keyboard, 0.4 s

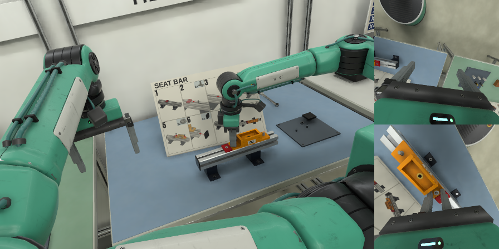R 76 553 727, -1 100 0, -18 0 -98, 20. L -227 341 446, 0 100 0, -93 0 -36, 110. Base. Camera 1520, -8 54 84, 99 15 0

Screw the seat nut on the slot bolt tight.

R> f4 w1 x20
